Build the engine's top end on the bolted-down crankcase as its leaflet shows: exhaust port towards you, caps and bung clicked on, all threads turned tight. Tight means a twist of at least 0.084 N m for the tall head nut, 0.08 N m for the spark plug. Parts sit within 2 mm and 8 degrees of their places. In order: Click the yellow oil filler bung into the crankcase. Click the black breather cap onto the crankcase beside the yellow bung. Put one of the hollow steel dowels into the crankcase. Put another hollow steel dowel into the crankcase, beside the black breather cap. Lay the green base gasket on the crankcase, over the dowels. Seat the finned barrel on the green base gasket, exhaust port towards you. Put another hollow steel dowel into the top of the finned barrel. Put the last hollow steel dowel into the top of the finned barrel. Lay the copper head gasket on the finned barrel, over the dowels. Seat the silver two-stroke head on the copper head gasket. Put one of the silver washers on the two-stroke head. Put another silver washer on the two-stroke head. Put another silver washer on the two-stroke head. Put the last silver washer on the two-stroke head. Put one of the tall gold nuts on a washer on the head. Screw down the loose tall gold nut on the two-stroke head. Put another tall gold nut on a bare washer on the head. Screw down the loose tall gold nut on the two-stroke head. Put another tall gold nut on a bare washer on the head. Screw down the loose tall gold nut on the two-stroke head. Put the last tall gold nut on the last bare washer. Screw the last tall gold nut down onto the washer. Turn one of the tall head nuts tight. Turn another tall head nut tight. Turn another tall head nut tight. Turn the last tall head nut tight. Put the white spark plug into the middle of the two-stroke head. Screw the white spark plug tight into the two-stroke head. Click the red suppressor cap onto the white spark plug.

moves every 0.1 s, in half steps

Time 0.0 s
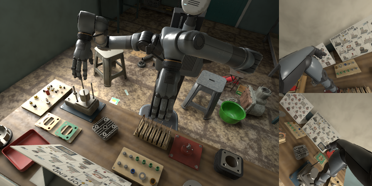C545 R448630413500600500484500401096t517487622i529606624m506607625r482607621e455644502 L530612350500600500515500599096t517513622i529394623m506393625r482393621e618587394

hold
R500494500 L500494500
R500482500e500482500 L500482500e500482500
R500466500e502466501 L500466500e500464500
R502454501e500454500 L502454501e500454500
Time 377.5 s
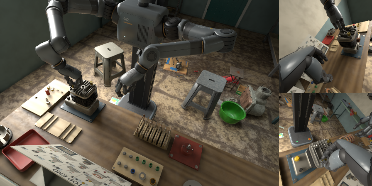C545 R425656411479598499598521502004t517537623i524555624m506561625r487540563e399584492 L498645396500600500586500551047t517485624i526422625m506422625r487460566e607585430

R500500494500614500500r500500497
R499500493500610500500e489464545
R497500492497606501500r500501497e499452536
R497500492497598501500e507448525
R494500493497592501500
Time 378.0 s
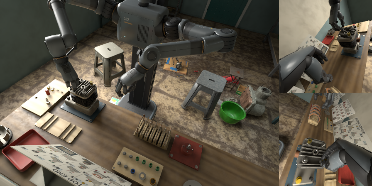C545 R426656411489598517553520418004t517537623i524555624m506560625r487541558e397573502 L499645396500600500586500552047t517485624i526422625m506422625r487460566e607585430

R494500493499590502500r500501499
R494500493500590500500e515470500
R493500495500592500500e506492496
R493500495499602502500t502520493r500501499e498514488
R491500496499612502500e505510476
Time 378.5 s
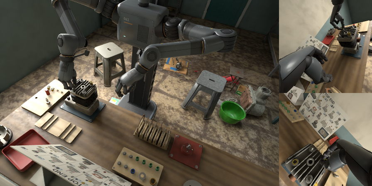C545 R427656410505598520481521404004t517536623i524554624m506559625r487542557e399569502 L499645396500600500586500552047t517485624i526422625m506422625r487460566e607585430

R491500496499616502500e520496461
R492500499501618503500e531490448
R491498501502618501500e535492445
R493498501500618500500e537498446
R492500503502618501500
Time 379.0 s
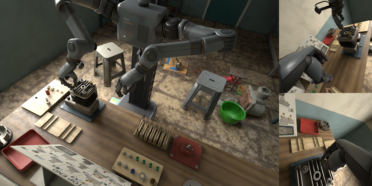C545 R426656410522598502404522484004t517536624i524553624m506559625r486542556e406568490 L499645395500600500586500552047t517485624i526422625m506422625r487460566e607585430

R494500504502618501500e540502447
R496500505502618501500e543498452
R498500506502606501500
R499498504502564501500t503521492i500495497m500490495
hold
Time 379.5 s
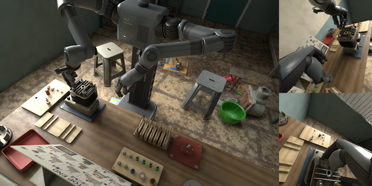C545 R425656410515598484430522568004t516536624i524553624m506559625r486542556e414569480 L499645395500600500586500552047t517485624i526422625m506422625r487460566e607585430

hold
hold
R497500503t502514495i500496499m500493497
R497502503503494499500t500504499i500499500m500498499
R496502500503456499500t500499500i500501500m500501500
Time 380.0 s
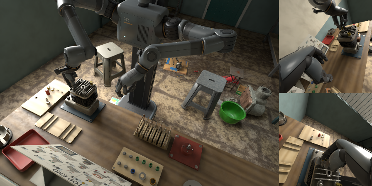C545 R425656410515598485430522568004t516536624i524554624m506559625r486542556e414570480 L499645395500600500586500552047t517485624i526422625m506422625r487460566e607585430

R496500499500416500500t500499500m500502500e481488525
R498500499500398500500t500499500i500502500m500502500
R501502503502394501500t500498500i500503500m500503500e471488540
R504502501502394501500t499494499i501508500m500506500r500499502
R502500501503394499500t499494499i501508501m500504500r500499505
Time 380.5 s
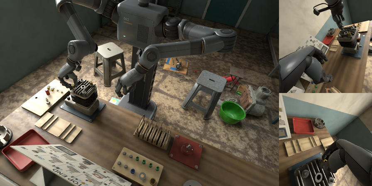C545 R426656410520598504405521478016t517529624i525559623m506565625r487542557e407567489 L499645395500600500586500552047t517485624i526422625m506422625r487460566e607585430

R502500501501394498500t499495499i501507501r500498506e467500551
R504502501500394500500t500498500i500504501r500498506
R504502501500394500500t500501500r500499505
R504500501501394498500r500500504e477508541
R504500501501396498500i500501500
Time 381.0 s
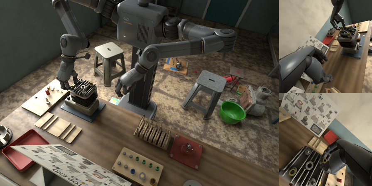C545 R426656410507598519466521408021t516528623i525565625m506566625r487540566e399569501 L498645396500600500586500552047t517485624i526422625m506422625r487460566e607585430

R504500501500398500500
R501500503500402500500
R501500503500406500500
R502498501501406498500e486540497
R503500503501404498500e484556491
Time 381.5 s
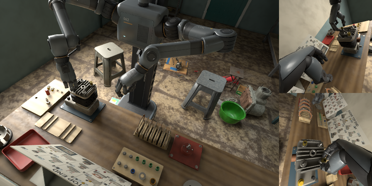C545 R426656411488598517552520417021t516528623i525565624m506566625r487540566e396574504 L499645396500600500586500552047t517485624i526422625m506422625r487460566e607585430

R500502504503400499500
R499500504502396501500 L500500500
R503498503501418498500
R504500501501460498500
hold
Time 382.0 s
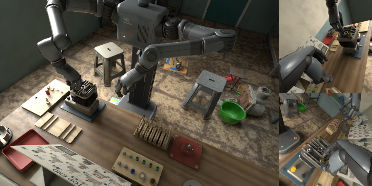C545 R425656411480598506592520465021t516528623i525565624m506566625r487540566e396584498 L499645395500600500586500552047t517485624i526422625m506422625r487460566e607585430

hold
hold
R499500502
Rt500502500i500498500m500497500
R502498501t500504500i500496500m500495500
R504498501502500501500t500504500i500496500m500495500
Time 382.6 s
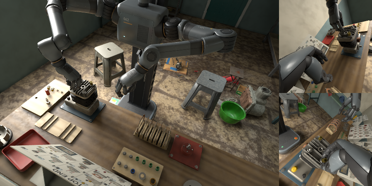C545 R425656411480598506591521465018t517529623i525564625m506564625r487540566e396584498 L499645395500600500586500552047t517485624i526422625m506422625r487460566e607585430

Rt500504500i500495500m500495500
Rt500504500i500495500m500495500
R499500502500502500500t500504500i500495500m500499500
R499500502500510500500t500504500i500495500
R498500499500546500500t500499500i500495500e495484517
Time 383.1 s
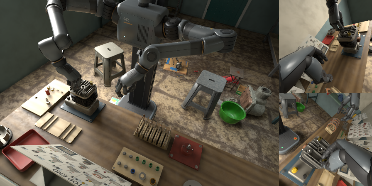C545 R426656411480598508590521463008t516534624i524557625m506560625r487540566e396584498 L499645395500600500586500552047t517485624i526422625m506422625r487460566e607585430

R499500497500584500500t501506498i500497499m500495498
R499500497498598499500t503520493i499491496m500488495r500500498e496466533
R497500497497598501500t505533485i499485493m500482491r500500497
R497500497499596502500t505535482i499483492m500480490
R497498497500596500500i499482492r500500497
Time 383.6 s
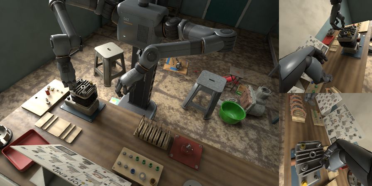C545 R426656411495598520523521405004t517537623i524555624m506559625r487540564e395576505 L499645396500600500586500552047t517485624i526422625m506422625r487460566e607585430

R497498497498598499500t505534482r500500497e506484500
R494500498500604500500
R494500498500608500500r500500497
R494498498500610500500e519490464
R494498500500610500500
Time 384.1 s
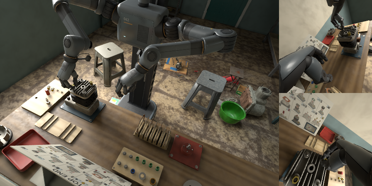C545 R426656410514598515433520429003t517537623i524555624m506559625r487540559e398573501 L499645395500600500586500552047t517485624i526422625m506422625r487460566e607585430

R493498501500610500500r500501498e528492451
R493498501501610498500
R492498503501610498500e533496449
R494498504501610498500t505535482r500501499
R494498504500610500500
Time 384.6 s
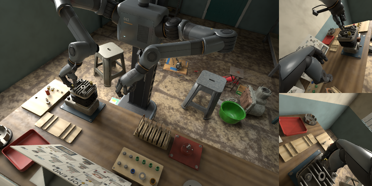C545 R426656410520598495405521521003t516537623i524554624m506559625r487542557e406572487 L499645395500600500586500552047t517485624i526422625m506422625r487460566e607585430

R496498505500588500500
R496498505501546498500
hold
hold
hold
R494498504t503521492i499491496m500489495
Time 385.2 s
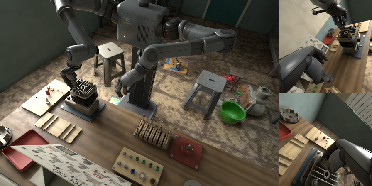C545 R426656410518598490416521549003t516537623i524554624m506559625r487542557e409574482 L499645395500600500586500552047t517485624i526422625m506422625r487460566e607585430

R492498503498492499500t500502500i500499500m500499500
R493498501498452499500t500499500i500501500m500501500e487488521
R496498500501410498500t500499499i500502500m500502500
R498500499501388498500t500500499i500503500m500503500
R502502501501382498500t500500499i500504500m500504500e465496555
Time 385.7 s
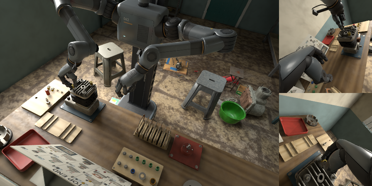C545 R425656410520598500402520497010t517531624i524556624m506560625r487542557e404573489 L499645395500600500586500551047t517485624i526422625m506422625r487460566e607585430

R504502501501382498500t499496499i501509500m500507499r500499503
R504502501501382498500m500505499r500499505
R504502501501384498500t500497500m500503500r500498506e470506553
R506500500501384498500t500499500r500499506
R506500500501388498500m500499500
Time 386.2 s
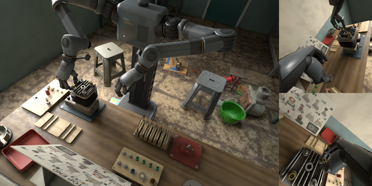C545 R425656411508598519457520412022t516527623i525565624m506566625r487540563e397574502 L498645396500600500586500551047t517485624i526422625m506422625r487460566e607585430

R506500502501394498500r500500503e491504522
R504500501501400498500
R504498501499400497500t500501501
R504500501501402496500i500501500
R504500501501398498500e489556485
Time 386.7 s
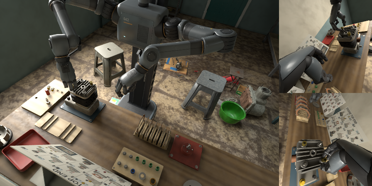C545 R425656411490598519539521410021t516527624i525565624m506565625r487540566e395577504 L499645396500600500586500552047t517485624i526422625m506422625r487460566e607585430

R503500503501394498500
R498500506503392499500
R501498503501398498500
R504498501501438498500
R502500501501480498500
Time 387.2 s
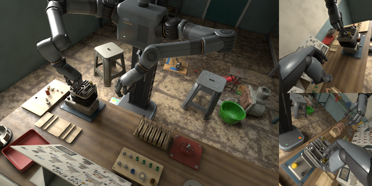C545 R425656411479598503596521480021t516528624i525566624m506565625r487540566e396588496 L499645395500600500586500552047t517485624i526422625m506422625r487460566e607585430

hold
R499500502502500501500
hold
hold
Rt500505499i500498500m500497500
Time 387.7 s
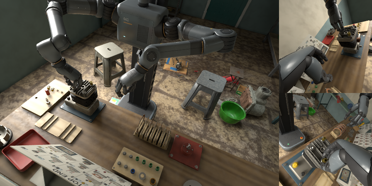C545 R425656412479598503596521482021t516528624i525566624m506565625r487540566e396588496 L499645396500600500586500552047t517485624i526422625m506422625r487460566e607585430

R503498499499502497500t500507499i500497500m500495500
Ri500497500m500495500
R500500500500502500500t500504500i500496500m500495500
R500500500t500498500m500495500
R502500501500510500500i500496500m500499500
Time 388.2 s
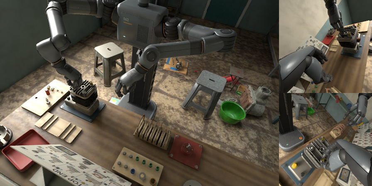C545 R426656411480598503596521481010t516534624i525561624m506559625r487540566e396588496 L499645396500600500586500552047t517485624i526422625m506422625r487460566e607585430

R500500500500548500500i500496500e491486522
R499500497500588500500i500496500
R499498497500602500500t501501500i500501500m500499499e490466541
R499498497500602500500t502514496i500495498m500492497r500500499
R497500497498600499500t504528489i499488495m500485493r500500497
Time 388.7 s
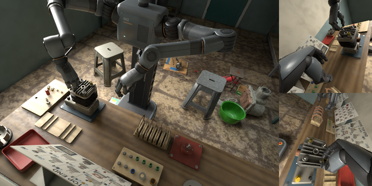C545 R426656411488598517558521422008t517534623i525559624m506560625r487540566e394582503 L499645396500600500586500552047t517485624i526422625m506422625r487460566e607585430

R497500497497600501500t505534483i499483493m500481490
R499500497499602502500i499484493r500500497
R497500497500604500500t504532484i499483493m500483491r500500497
R497498497498606499500e509490482
R495498496500610500500r500500497
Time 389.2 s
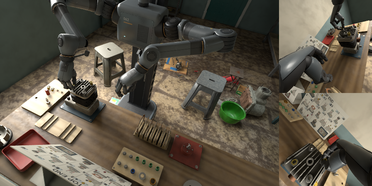C545 R426656411507598519468521407003t518537622i524557624m506556624r487540561e394579504 L499645396500600500586500552047t517485624i526422625m506422625r487460566e607585430

R494500498500614500500
R494498498500616500500r500501497e524496449
R494498500500614500500
R494498500500616500500e530500445
R494498500501616498500t504533483i499484493r500501498
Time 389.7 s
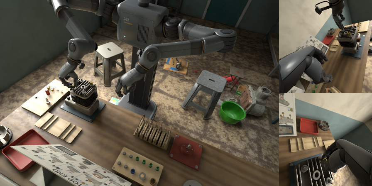C545 R426656411520598505406521473003t518537622i524556624m506556624r487541558e400578492 L499645396500600500586500552047t517485624i526422625m506422625r487460566e607585430

R493498501501616498500e533504451
R495498502500602500500
R496498500500560500500
hold
hold
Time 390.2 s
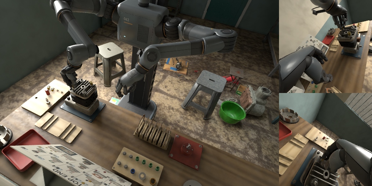C545 R426656411518598490416521550003t517537622i524556624m506556624r487542556e406580483 L499645395500600500586500552047t517485624i526422625m506422625r487460566e607585430

hold
R494498500t502522491i499490496m500490495r500501500
R492498499498492499500t500505498i500498499m500497499r500501500
R493498497498452499500t500499500i500501500m500501500r500499500
R493498495498410499500t500499500i500501500m500502500r500499500e477488536
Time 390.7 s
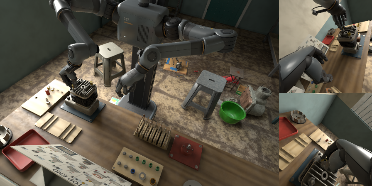C545 R426656411520598494406521527007t517534623i524557624m506556624r487542556e405580485 L499645396500600500586500552047t517485624i526422625m506422625r487460566e607585430

R496500494501390498500t500499500i500502500m500503500e471488546
R500500496503384499500t500500499i500503500m500503500
R503502499501384498500t500497499i501507500m500507500r500500503
R504502501501384498500t499496500r500499505e471500557
R503500503501382498500t499496500i500505501m500505500r500499505
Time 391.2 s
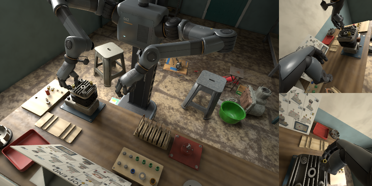C545 R425656410514598515431521430019t517529623i525564624m506564624r487541560e397578498 L499645395500600500586500551047t517485624i526422625m506422625r487460566e607585430

R504500501501382498500t499498501r500499506
R504500501501388498500r500499505e486502535
R504500501501392498500t500501500r500500504
R504500501499396497500t500501500
R503500503499402497500r500500501
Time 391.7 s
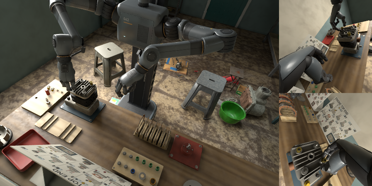C545 R425656411494598520523521405021t517528623i525565625m506565624r487540566e393580506 L499645395500600500586500552047t517485624i526422625m506422625r487460566e607585430

R501498503500402500500r500500501
R504500501501400498500e500532478
R503500503501398498500
R501500503501392498500
R501498503501400498500
